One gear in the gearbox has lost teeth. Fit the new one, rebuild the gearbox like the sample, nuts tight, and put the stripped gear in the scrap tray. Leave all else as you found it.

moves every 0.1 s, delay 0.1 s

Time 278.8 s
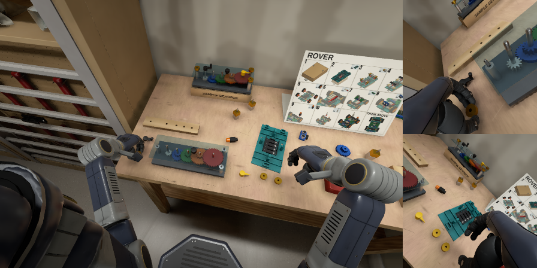C555 R571635311500600500495500600036t515521624i524572626m506572625r490540566l479539559e549632233 L434668343500600500479500402030t515474624i523430625m506429625r490459565l479461558e457632250 E512555

Lt499507501m500498501r500500501l500500501
L500499499i500499500m500499500
L500498499i500501500
Lt500499500
L500497499
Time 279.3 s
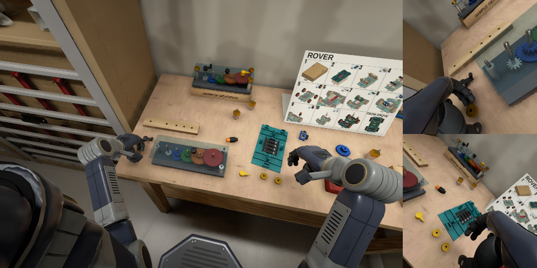C555 R571635311500600500495500600036t515521624i524572626m506572625r490540566l479539559e549632233 L434667343500600500479500402039t514481625i524428625m506427625r490459566l479461559e457632249 E512555

L500495499t501498500
L500495499
L500497499t500499500
hold
hold
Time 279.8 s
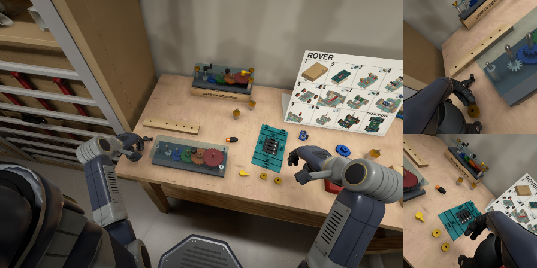C555 R571635311500600500495500600036t515521624i524572626m506572625r490540566l479539559e549632233 L434666343500600500479500402037t515479625i524428625m506427625r490459566l479461559e456632250 E512555

L500493499t500501500i500499500
L500485500
L500478500
L500473500
L504471499
